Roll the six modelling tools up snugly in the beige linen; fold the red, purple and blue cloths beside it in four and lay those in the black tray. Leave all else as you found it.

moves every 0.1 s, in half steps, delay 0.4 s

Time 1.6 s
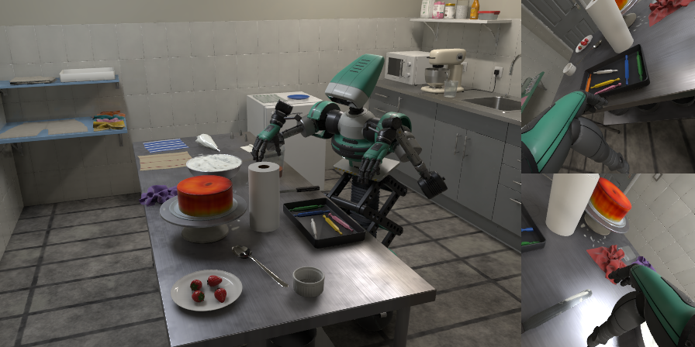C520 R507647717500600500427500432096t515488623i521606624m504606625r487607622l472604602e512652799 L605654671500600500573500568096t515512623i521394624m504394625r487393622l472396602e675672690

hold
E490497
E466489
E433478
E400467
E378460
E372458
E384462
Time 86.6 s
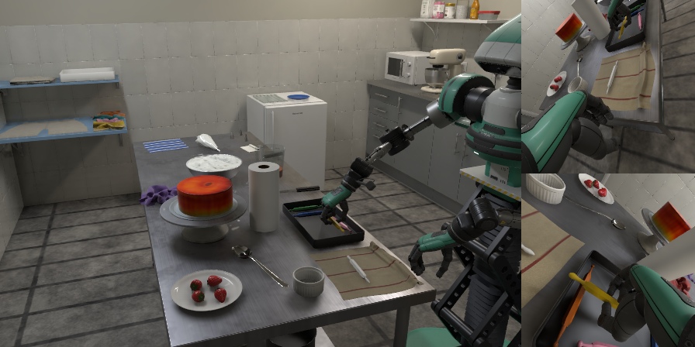C520 R562676605500600501404500474004t518533606i519559607m506544564r490542558l478541552e630625683 L610663512500600499581500442030t515476624i521431625m504431625r487430622l473428609e711626499

R526498418
R526500418498502499500
R526502422
R525506428
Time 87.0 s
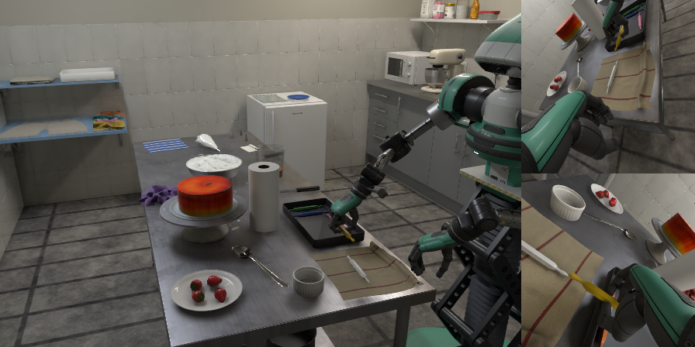C520 R568675587500600501403500475004t518533606i519559607m506544564r490542558l478541552e628627669 L610663512500600499581500442030t515476624i521431625m504431625r487430622l473428609e711626499

R522508436e501496442
R520512441e503494449
R518516449
R514518460
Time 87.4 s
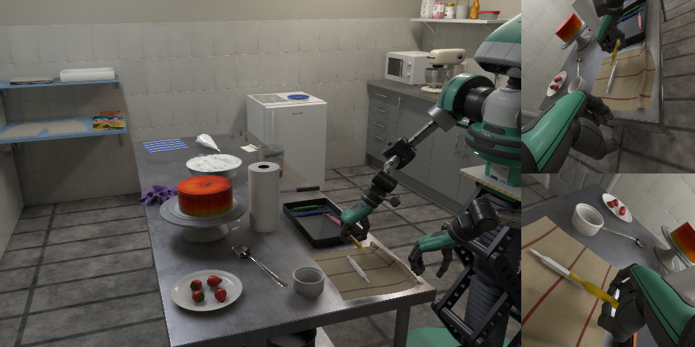C520 R573676571501600500403501476004t518533606i519559607m506544564r490542558l478541552e629628655 L610663512499600499581500442030t515476624i521431625m504431625r487430622l473428609e711626499

R511520470
R508522480
R506522487
R502516494
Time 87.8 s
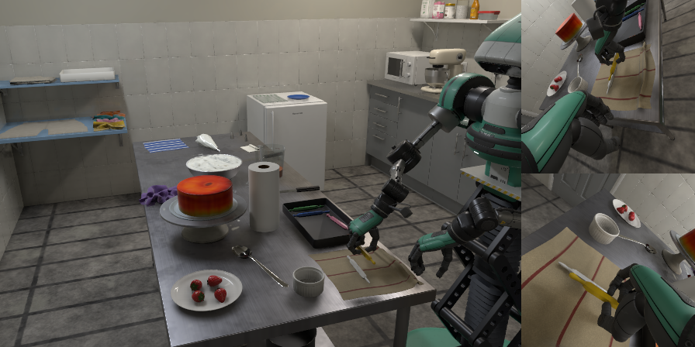C520 R577679559501600500403501476004t518533606i519559607m506544564r490542558l478541552e630628645 L610663512499600499581500442030t515476624i521431625m504431625r487430622l473428609e711626499

R501510498
hold
hold
hold
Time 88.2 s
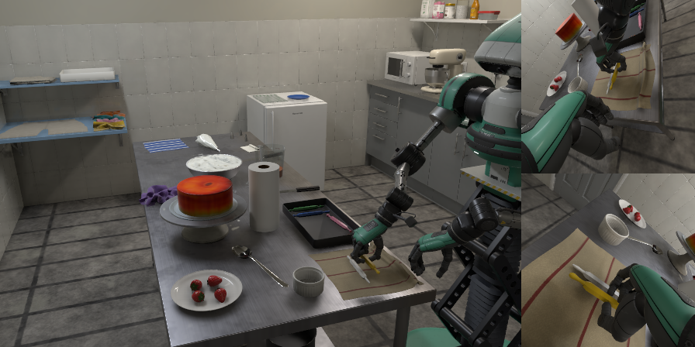C520 R578683555500600500403501476004t518533606i519559607m506544564r490542558l478541552e632628641 L610663512499600499581500442030t515476624i521431625m504431625r487430622l473428609e711626499

R500504500
R501508498
R501508498
R500506500501500503500
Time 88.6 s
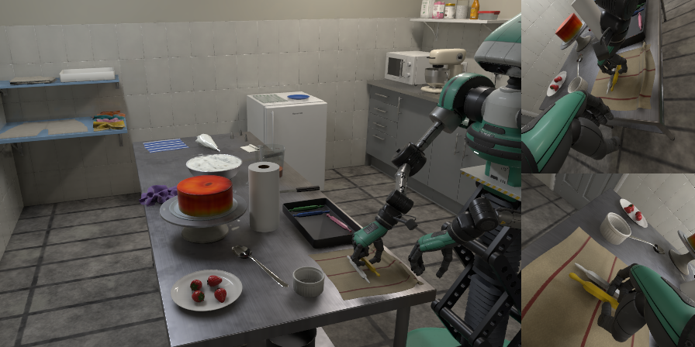C520 R578684555500600500403500476004t518533606i519559607m506544564r490542558l478541552e632628641 L610663512499600499581500442030t515476624i521431625m504431625r487430622l473428609e711626499

R501506503
R501506503
hold
hold
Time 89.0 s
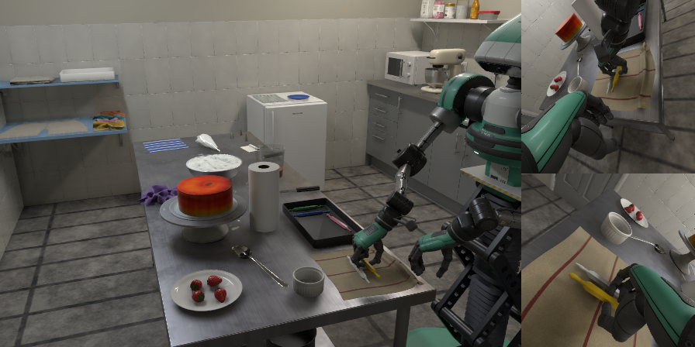C520 R578685554500600500403500476004t518533606i519559607m506544564r490542558l478541552e632628641 L610663512499600499581500442030t515476624i521431625m504431625r487430622l473428609e711626499

R500500500500500500500
hold
hold
hold
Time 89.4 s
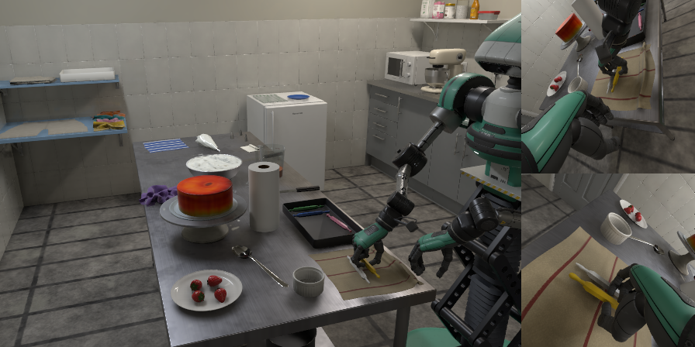C520 R578685554499600500403499476004t518533606i519559607m506544564r490542558l478541552e632628641 L610663512499600499581500442030t515476624i521431625m504431625r487430622l473428609e711626499

Ri500498500
Rt500501500i500499500
Rt500499500i500501500
Rt500498500i500502499
Rt500497501i500503500
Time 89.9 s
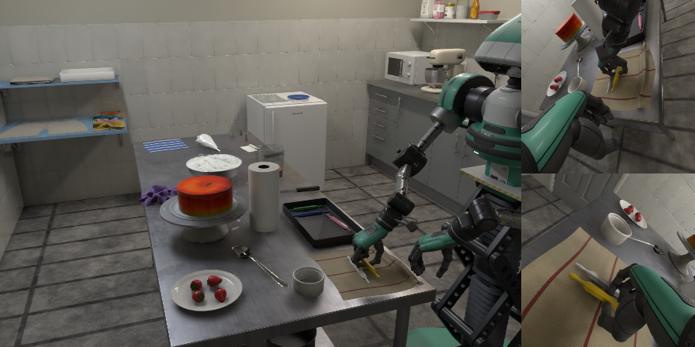C520 R578685554499600500403499476004t518533606i519559607m506544564r490542558l478541552e632628641 L610663512499600499581500442030t515476624i521431625m504431625r487430622l473428609e711626499

Rt500497501
Rt500498499i500502500
Ri500502500
Rt500500499
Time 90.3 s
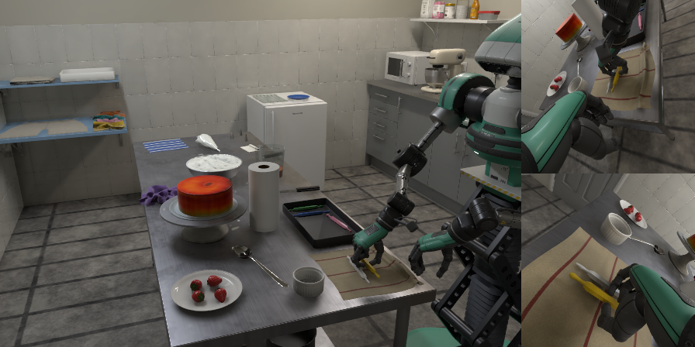C520 R578685554499600500403499476006t518531607i519560606m506544564r490542558l478541552e632628641 L610663512499600499581500442030t515476624i521431625m504431625r487430622l473428609e711626499

hold
hold
R499496502501500498500i499501501
R499490502
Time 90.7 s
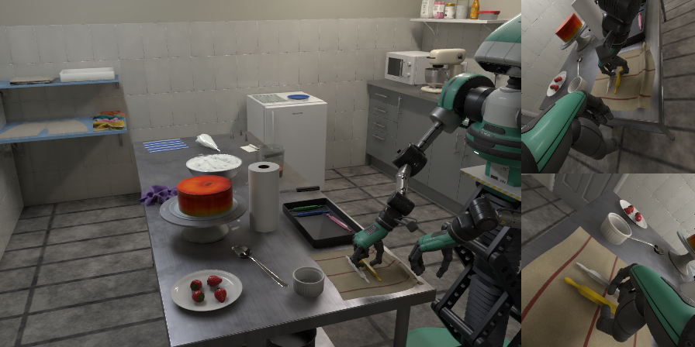C520 R578685554499600500403499476010t518529606i519563606m506544564r490542558l478541552e632628641 L610663512499600499581500442030t515476624i521431625m504431625r487430622l473428609e711626499

R499478504
R496468505m500499504r500500502l500499502
R493464517m500500506r500500504l501498503
R492466525t499500500m500499507r500499503l501498503
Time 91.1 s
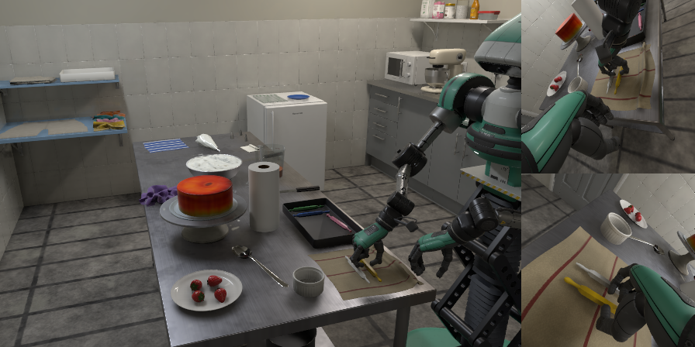C520 R578685555499600500403500476010t518529606i518564607m506544564r490542558l478541552e632628641 L610663512499600499581500442030t515476624i521431625m504431625r487430622l473428609e711626499

R492474527m500500505r500500502l501498503
R492482520m500500504r500500502
R494492513r500500502l500500502
Rr500500502
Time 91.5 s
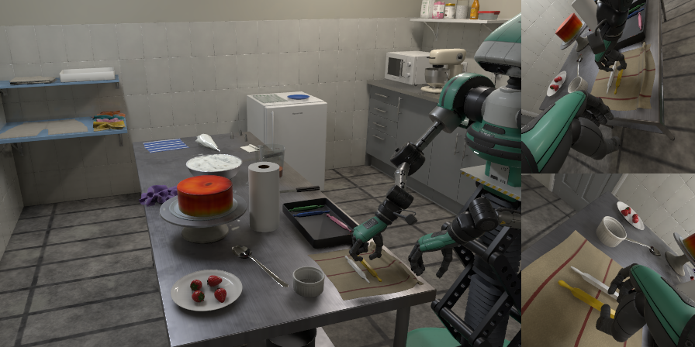C520 R577678558499600500403499476010t518529606i518564607m507544570r490541561l479539555e630628645 L610663512499600500581500442030t515476624i521431625m504431625r487430622l473428609e711626499

Rr500500502l500500501
Rr500500502l500500501
R501498503t499497500i499504500r500500502l500500501
R498496520t499492501i499509500
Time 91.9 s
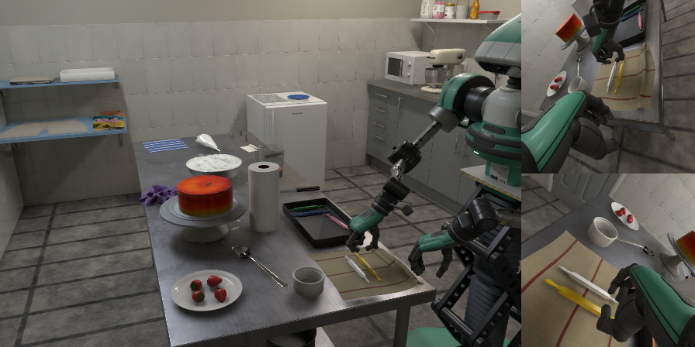C520 R576676561499600500403500476010t517529606i518564607m507544574r490541563l479538557e630628647 L610663512499600499581500442030t515476624i521431625m504431625r487430622l473428609e711626499

R493494542500496500500t498487502i498514500r500499501l500501501
R490490566500494500500t498487508i498516509
R486486586501492498500t498487510i499512510e493496584
R485486596501492498500i499507508l501500500e494490592
R487486596501492498500t498496503
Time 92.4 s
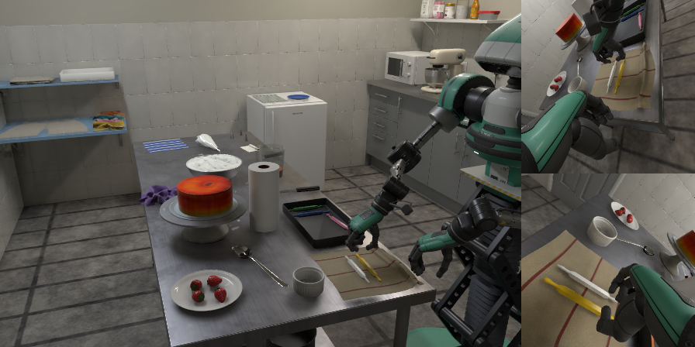C520 R575675563499600500403500476018t517523607i517570607m507544574r490541565l478538559e629628652 L610663512499600500581500442030t515476624i521431625m504431625r487430622l473428609e711626499

R489490597501492498500
R487490596500492500500t501500500
R487496596500494500500
R487498596501494498500
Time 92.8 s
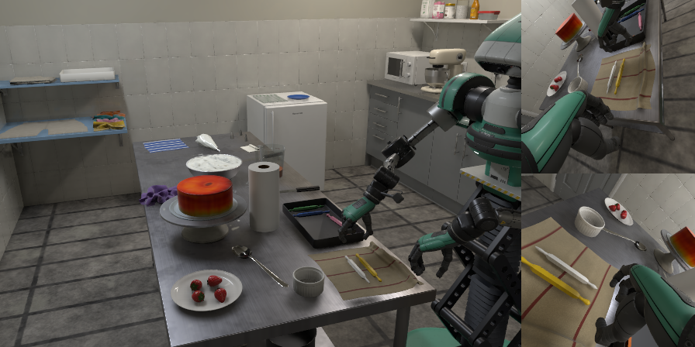C520 R573673581500600500405500470041t514509617i515585618m507544574r490540566l479539559e629627670 L610663512499600500581500442030t515476624i521431625m504431625r487430622l473428609e711626499

R487498596
R487498595500496500500e518462577
R486502586500494500500
R485508575
